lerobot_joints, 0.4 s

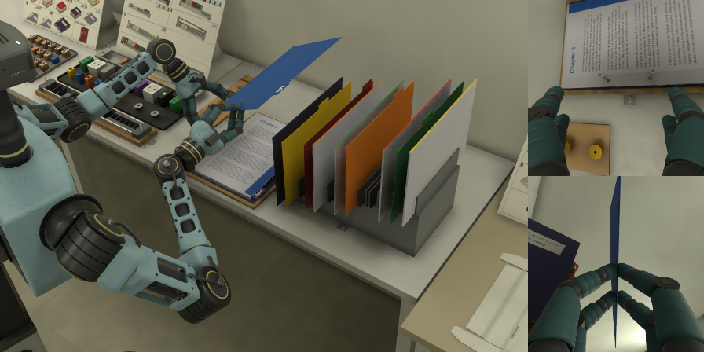R joints 34 17 -62 111 -54 -60 43, 558 17 274, 96 15 22, -27 49 83, 0, tips 19 -4 130, 19 6 130, -19 5 130, -19 -5 130. L joints 45 27 -15 68 57 -87 16, 635 260 95, 32 -44 -84, -94 -23 -24, 112, tips 19 66 131, 19 -66 131, -19 -66 131, -19 66 131. Torso joints 673. Base. Camera -123 -1065 1211, 42 61 -67, 79 -62 -7
{"right_j1.pos": 34.1, "right_j2.pos": 16.6, "right_j3.pos": -62.4, "right_j4.pos": 111.0, "right_j5.pos": -54.3, "right_j6.pos": -60.2, "right_j7.pos": 43.1, "right_grip.pos": 0, "right_thumb_x.pos": 18.6, "right_thumb_y.pos": -4.0, "right_thumb_z.pos": 129.9, "right_index_x.pos": 18.6, "right_index_y.pos": 6.4, "right_index_z.pos": 130.2, "right_middle_x.pos": -18.6, "right_middle_y.pos": 5.4, "right_middle_z.pos": 130.2, "right_ring_x.pos": -18.6, "right_ring_y.pos": -5.0, "right_ring_z.pos": 129.5, "left_j1.pos": 45.2, "left_j2.pos": 27.3, "left_j3.pos": -15.2, "left_j4.pos": 67.9, "left_j5.pos": 56.9, "left_j6.pos": -86.6, "left_j7.pos": 16.2, "left_grip.pos": 100, "left_thumb_x.pos": 18.6, "left_thumb_y.pos": 66.1, "left_thumb_z.pos": 131.0, "left_index_x.pos": 18.6, "left_index_y.pos": -66.1, "left_index_z.pos": 131.1, "left_middle_x.pos": -18.6, "left_middle_y.pos": -66.0, "left_middle_z.pos": 131.1, "left_ring_x.pos": -18.6, "left_ring_y.pos": 66.1, "left_ring_z.pos": 131.0, "t1.pos": 673.1, "forward.pos": 0.0, "left.pos": 0.0, "turn_left.pos": 0.0}

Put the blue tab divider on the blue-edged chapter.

{"right_j1.pos": 26.3, "right_j2.pos": 8.3, "right_j3.pos": -66.9, "right_j4.pos": 99.3, "right_j5.pos": -63.6, "right_j6.pos": -57.8, "right_j7.pos": 68.3, "right_grip.pos": 0, "right_thumb_x.pos": 18.6, "right_thumb_y.pos": 20.4, "right_thumb_z.pos": 113.3, "right_index_x.pos": 18.6, "right_index_y.pos": -29.6, "right_index_z.pos": 102.2, "right_middle_x.pos": -18.6, "right_middle_y.pos": -30.7, "right_middle_z.pos": 101.3, "right_ring_x.pos": -18.6, "right_ring_y.pos": 28.6, "right_ring_z.pos": 102.7, "left_j1.pos": 45.2, "left_j2.pos": 27.3, "left_j3.pos": -15.2, "left_j4.pos": 67.9, "left_j5.pos": 56.9, "left_j6.pos": -86.6, "left_j7.pos": 16.2, "left_grip.pos": 100, "left_thumb_x.pos": 18.6, "left_thumb_y.pos": 66.1, "left_thumb_z.pos": 131.0, "left_index_x.pos": 18.6, "left_index_y.pos": -66.1, "left_index_z.pos": 131.0, "left_middle_x.pos": -18.6, "left_middle_y.pos": -66.1, "left_middle_z.pos": 131.0, "left_ring_x.pos": -18.6, "left_ring_y.pos": 66.1, "left_ring_z.pos": 131.0, "t1.pos": 673.0, "forward.pos": 0.0, "left.pos": 0.1, "turn_left.pos": 0.0}
